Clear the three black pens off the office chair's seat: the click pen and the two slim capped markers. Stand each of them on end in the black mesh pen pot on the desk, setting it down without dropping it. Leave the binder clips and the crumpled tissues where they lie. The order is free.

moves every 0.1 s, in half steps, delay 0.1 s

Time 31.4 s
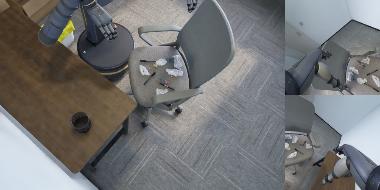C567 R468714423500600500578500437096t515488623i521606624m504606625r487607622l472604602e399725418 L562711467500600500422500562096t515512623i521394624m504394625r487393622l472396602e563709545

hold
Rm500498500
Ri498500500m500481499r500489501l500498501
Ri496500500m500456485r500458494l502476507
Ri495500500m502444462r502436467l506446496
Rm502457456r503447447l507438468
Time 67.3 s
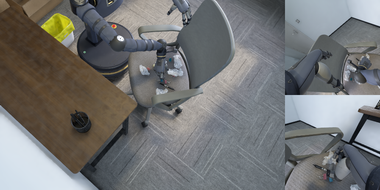C567 R561835429543588480457500410012t518527607i517566608m507543574r490540566l479539560e480764440 L562738466500600500422500562096t515512623i521394624m504394625r487393622l472396602e563735545

R500538500e500538500 L500536500e500538500
R500536500e500536500 L500534500e500536500
R500534500e500536500 L498534501e500536500
R500534500e500536500 L499536502e500536500
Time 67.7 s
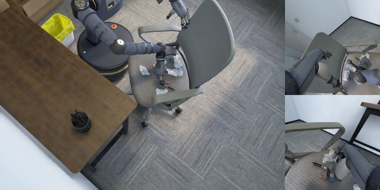C567 R561843429543588480457500410012t518527607i517566608m507543574r490540566l479539560e480772440 L562746466500600500422500562096t515512623i521394624m504394625r487393622l472396602e563743545

R500536500e500536500 L500536500e500536500
R500534500e500534500 L500536500e500536500
R500530500e501532498 L500530500e498532499
R500520500e499528496 L500522500e496524499
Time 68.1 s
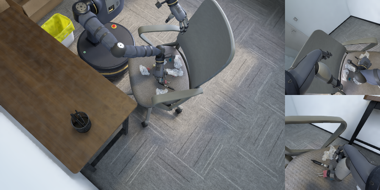C567 R561851429543588480457500410012t518527607i517566608m507543574r490540566l479539560e480780440 L562754467500600500422500562096t515512623i521394624m504394625r487393622l472396602e563751545

R498510499 Le496512499
hold
hold
hold
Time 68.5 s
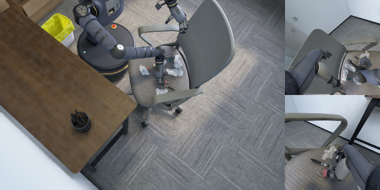C567 R561853428543588480457500410012t518527607i517566608m507543574r490540566l479539560e480783439 L562756467500600500422500562096t515512623i521394624m504394625r487393622l472396602e562754545

hold
hold
R506504500
R514510495
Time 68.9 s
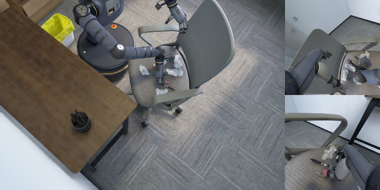C567 R561853428543588480457500410012t518527607i517566608m507543574r490540566l479539560e480783439 L562756467500600500422500562096t515512623i521394624m504394625r487393622l472396602e562754545

R526518488
R536526483500502500500
R546536477
R552542477
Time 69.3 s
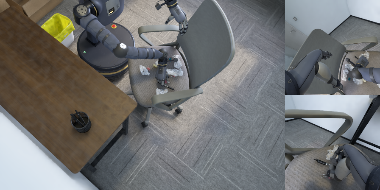C567 R567857425542588480456500410012t518527607i517566608m507543574r490540566l479539560e484787444 L562756467500600500422500562096t515512623i521394624m504394625r487393622l472396602e562754545

R545546481
R531546486
R517538492
R507526498
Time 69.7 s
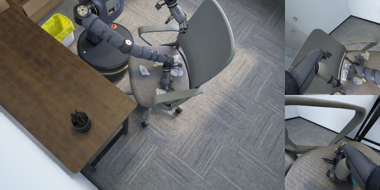C567 R576867422542589480456500410012t518527607i517566608m507543574r490540566l479539560e491795458 L563756467500600500422500562096t515512623i521394624m504394625r487393622l472396602e562754545

R502516499
Rr500500501
R499506502
Rt500504500i501496500
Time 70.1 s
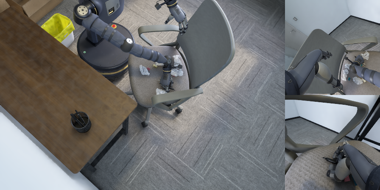C567 R576869421542588480456500410012t518527607i517566608m507543574r490540564l479539560e493798462 L562756467500600500422500563096t515512623i521394624m504394625r487393622l472396602e562754545

R500504500t500505500i501495500
Ri501495500
Ri500495500
R499502502i500495500
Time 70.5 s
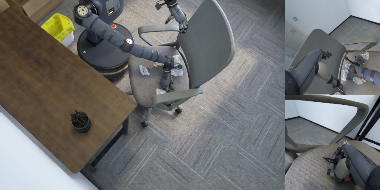C567 R576869421542588480456500410005t518532607i518561608m507543574r490540565l479539560e493798462 L562756467500600500422500562096t515512623i521394624m504394625r487393622l472396602e562754545

Rt499502500i500495500
Rt500503500i500500499
Rt500504499
Rt500500499i500497499l500500499
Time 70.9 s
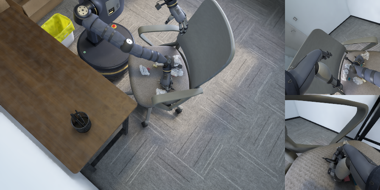C567 R576869421542588480456500410002t518534607i518559608m507543574r490540565l479539560e492798461 L562756467500600500422500562096t515512623i521394624m504394625r487393622l472396602e562754545

Rt500502498i501494498m500500498r500500499l500500498
Rt500503497i501492497m500500497r500500497l500500497
Rm500500497
Rt500505498m500500497r500500497l501500497
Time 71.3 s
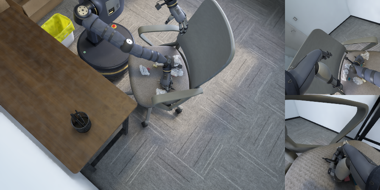C567 R576869421542588480456500410002t518534606i518557608m507543572r490540563l479540558e492798461 L562756467500600500422500562096t515512623i521394624m504394625r487393622l472396602e562754545

R500502500t500504499i501494498m500500497r500500497
Rt500502499i501496498m500500497l501501498
Rm500500497r500501498l500500498
Rl500501498
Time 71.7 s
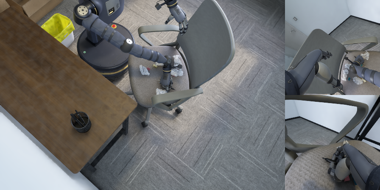C567 R576869421542588480456500410001t518534606i519557608m507544568r490540560l479540555e492798461 L562756467500600500422500562096t515512623i521394624m504394625r487393622l472396602e562754545

Rt500503499i501495498m500501498r500501498
Rm500501498r500501498l500501498
Rt500504498i501494497m500501498r500501498
R500494500m500501498r500501498l500501498e502494507 L500492500e500492500
R500480500m500500498e502478507 L500478500e500478500
R500462500t500503499i501495498r500501499e501462504 L498462499e500462500
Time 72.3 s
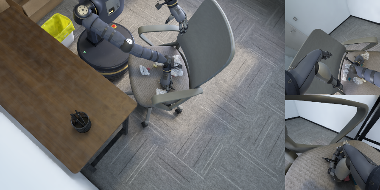C567 R576868421542588480456500410002t518534606i519557608m507545564r490542557l478541552e492797462 L563755466500600500422500562096t515512623i521394624m504394625r487393622l472396602e562754545

R500448500t499501499i500497498m500499500r500501500l500500501e499452496 L498450501e498452499
R498442499m500500502r500500502l501499502e499446489 L500442500e497448497
R499446498m500500503e500450494 L500448500e498452499
R500452500t500501500m500500503r500499502l501499502e500454500 L500454500e500454500
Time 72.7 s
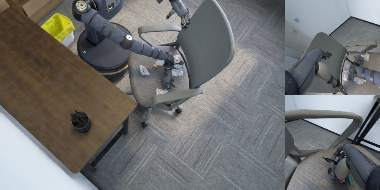C567 R576857421542588479456500410002t518534606i518558608m507544564r490542558l479541553e492788461 L563743467500600500422500563096t515512623i521394624m504394625r487393622l472396602e562744545

R499456502e501456502 L500456500e500456500
R500458500e501458504 L500458500e502458501
R500468500e503466513 L500470500e503464503
Re503482511 L500486500
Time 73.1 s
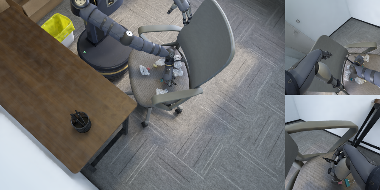C567 R576848421542588480456500410002t518534606i518557608m507544567r490542559l479540554e492778461 L562734466500600500422500563096t515512623i521394624m504394625r487393622l472396602e562734544

hold
hold
R501496498
L498496501
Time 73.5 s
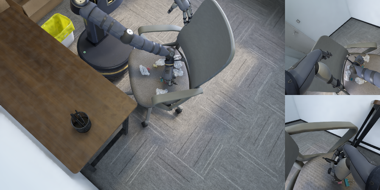C567 R576847421542588480456500410002t518534606i518557608m507544567r490542559l479540554e493776462 L563734466500600500422500562096t515512623i521394624m504394625r487393622l472396602e563732545

hold
R492498500
R481496501
R465496505e468490442
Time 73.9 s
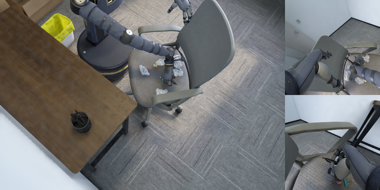C567 R575847421542588480456500410002t518534606i518557608m507544567r490542559l479540554e492775461 L562733467500600500422500562096t515512623i521394624m504394625r487393622l472396602e563732545

R448500509
R429508510i501496498m500500501r500500501
R417512508t500502499
R410520511t500503499i501495498m500500499r500500499
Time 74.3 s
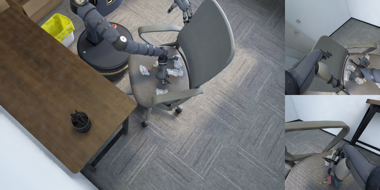C567 R563847423542588479456500410002t518534606i518557608m507544567r490542560l479540554e483772447 L562733467500600500422500562096t515512623i521394624m504394625r487393622l472396602e563732545

R407532514l500500499
R415548514t501504498i501494497m500500497r499501497l500501498
R429560510t501505498m500500497
R449566505t500504498i501495497l500501498
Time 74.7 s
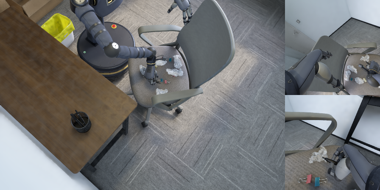C567 R544855426543588479456500410002t518534606i519557608m507544565r490542558l479541553e471773435 L562733467500600500422500562096t515512623i521394624m504394625r487393622l472396602e563732545

R468564502t500502499i501497498
R485548500i500497498m500500501r500500501l500500501
R494532500m500500503l500499502
R498516499r500499502
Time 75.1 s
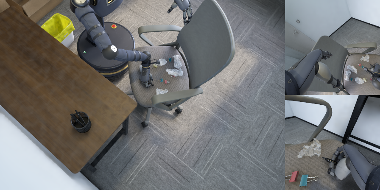C567 R538867426542588480456500410002t518534606i518557608m507544564r490542558l478542552e468780436 L562733467500600500422500562096t515512623i521394624m504394625r487393622l472396602e563732545

Rr500499502
hold
hold
Rt500501500i501498499m500500501
R500498500t500501500i500499500m500500501
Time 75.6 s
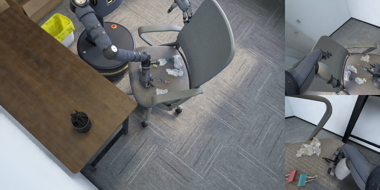C567 R538868426542588480456500410002t518534606i518557608m507544566r490541560l478541554e468781436 L562733467500600500422500562096t515512623i521394624m504394625r487393622l472396602e563732545

R500496500t500499500i500501500m500500499r500500499
Rt500497501i499503500m500500499
R495496503t500496500i499504499
R490494508t500493500i499509499m500500502r500500501l500500501
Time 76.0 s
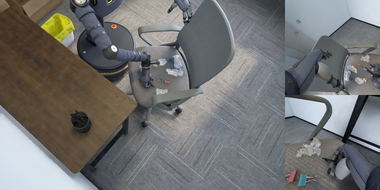C567 R538868426542588480456500410004t518532607i518558608m507544566r490541559l478541554e468781436 L562733467500600500422500562096t515512623i521394624m504394625r487393622l472396602e563732545

R482490512501502504500t499495499i499508499m500499505r500499503l501499503
R472490517505504512500m499500506r500498503l501499504
R468490520509506519500m499500505r500498503l501499504
R465494522514508525500m499500503r500499503
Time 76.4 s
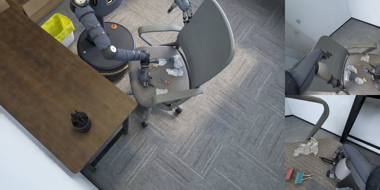C567 R534866429539590480455500411014t518526606i517567607m507543570r490540562l479540556e467780435 L562733467500600500422500562096t515512623i521394624m504394625r487393622l472396602e563732545

R465500522515510527500m500500502l500500502
R466506524514508525500
R469510521510506517500r500501501l500500501
R477514516506502510500r500501501
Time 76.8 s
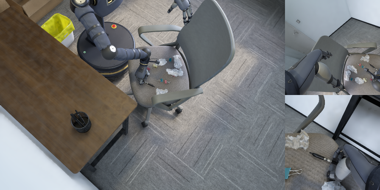C567 R526866434521597488450500414015t517526606i517568607m506544574r490539564l478539559e467778434 L562733467500600500422500562096t515512623i521394624m504394625r487393622l472396602e563732545

R485514508r500501501
R493510504
Rr500500501
R500502500
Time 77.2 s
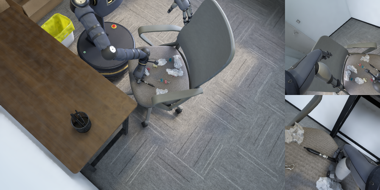C567 R522869436517598490449500414015t517526606i517568607m506544574r490540565l478539560e467780435 L562733467500600500422500562096t515512623i521394624m504394625r487393622l472396602e563732545

R500502500t500505500i500495500
hold
hold
Ri500495500
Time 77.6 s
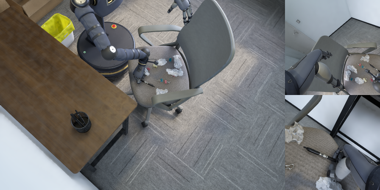C567 R522869436517598490449500414010t517529606i518565608m506544574r490540566l478539560e467780435 L562733467500600500422500562096t515512623i521394624m504394625r487393622l472396602e563732545

Rt500501500i501495500
Rt500501500i501495500
Rt500503500i501495500
Rt500504500i500495500
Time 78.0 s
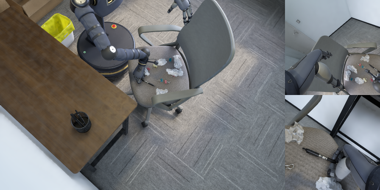C567 R522869436517598490449500414005t517531606i518559608m506544574r490540566l478539560e467780435 L562733467500600500422500562096t515512623i521394624m504394625r487393622l472396602e563732545

Rt500504500i500495500
Rt500499500i500499500
R500502500t501501498i501498498m500500499r500500499l500500499
Rt501504497i501495496m500500497r500500497l501500497
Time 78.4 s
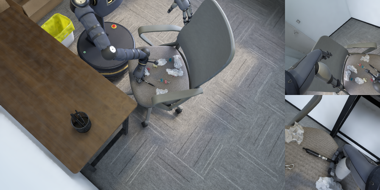C567 R522869436517598490449500414001t517534607i518556609m506544574r490540566l478539560e467780435 L562733467500600500422500562096t515512623i521394624m504394625r487393622l472396602e563732545

R499502502
R499502502t500505498m500500497r500500497
Ri501495498m500500497r500500497l501500498
Rm500500497l500500498
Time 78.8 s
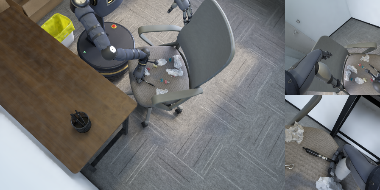C567 R522870436517598490449500414000t518535605i519555607m506544571r490540563l479539557e467780435 L562733467500600500422500562096t515512623i521394624m504394625r487393622l472396602e563732545

R498504499m500500497r500500497l500500498
Rm500500497r500500497l500500498
R498502499
Rm500500497r500501497l500501498
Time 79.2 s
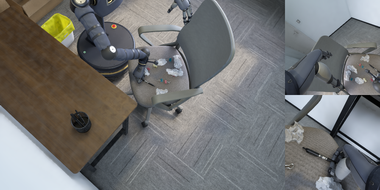C567 R522870436517598490449500414000t518535605i519555607m506544567r490540559l479539554e467780435 L562733467500600500422500562096t515512623i521394624m504394625r487393622l472396602e563732545

R500502500
hold
Rm500501498r500501499l500501499
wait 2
R500492500r500501499l500501499
R500480500
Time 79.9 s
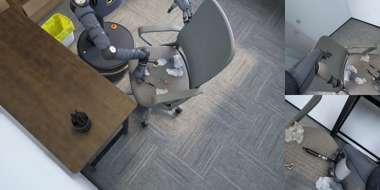C567 R522870436517598490449500414000t518535605i519556607m506545563r490541557l478541552e467780435 L562733467500600500422500562096t515512623i521394624m504394625r487393622l472396602e563732545

R501462496
R498444491r499501499
R495422488
R490406485501500502500
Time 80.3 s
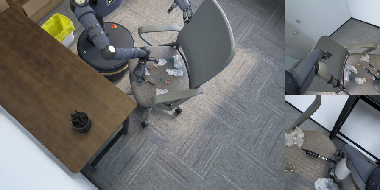C567 R522862435517598490449500414000t518535606i519556608m506545563r490542556l478542551e465776432 L562733467500600500422500562096t515512623i521394624m504394625r487393622l472396602e563732545

R480394476503498505500
R474388468504496509500
R467386460507494512500
R463386453508492515500
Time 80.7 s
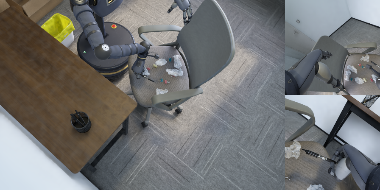C567 R518840431514599492450500413000t518535606i519555608m506545563r490543556l478542551e459762424 L562733467500600500422500562096t515512623i521394624m504394625r487393622l472396602e563732545

R458386447509490519500
R454390442511488522500e443422480
R450392439510486524500e445410489
R449396436510486524500e449408496
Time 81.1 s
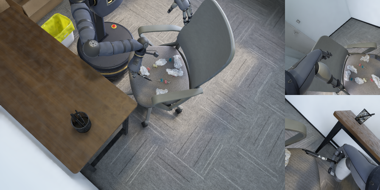C567 R509816420501600500457500410000t518535606i519555608m506545563r490543556l478542551e446747418 L562733467500600500422500563096t515512623i521394624m504394625r487393622l472396602e563732545

R448402434510486525500e450430501
R444410431509486527500e455440504
R442416430510484530500e461446508
R443412428510482532500e464452509
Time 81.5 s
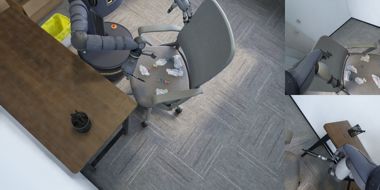C567 R496795406483598506467500406000t518535606i519555608m506545563r490543556l478542551e435730418 L562733467500600500422500562096t515512623i521394624m504394625r487393622l472396602e562732545

R442416426508482531500
R442418424506484533500
R438424423506484533500
R436428424504482532500
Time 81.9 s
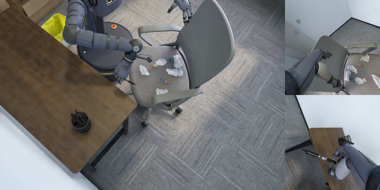C567 R483776390460591509479500402000t518535606i519555608m506545563r490543556l478542551e428722420 L562733467500600500422500562096t515512623i521394624m504394625r487393622l472396602e562732545

R434432422502482532500
R433434419502484530500
R434434416502484530500
R433436413500484529500
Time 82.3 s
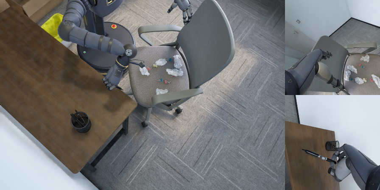C567 R468761373440580506490500400000t518535606i519555608m506545563r490543556l478542551e423718421 L562733467500600500422500562096t515512623i521394624m504394625r487393622l472396602e562732545

R429442410499484527500
R428448408498486524500
R425456409498488522500
R427464411499488520500e489512495
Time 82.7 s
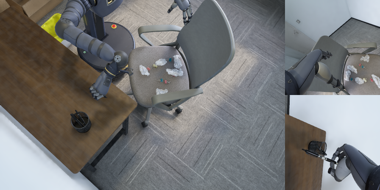C567 R452748354425566500501500400000t518535606i519555607m506545563r490543556l478542551e421716422 L562733467500600500422500562096t515512623i521394624m504394625r487393622l472396602e562732545

R430472416498490516500e490520491
R434480424497492512500e496518493
R446486440498494508500
R458490455498494506500
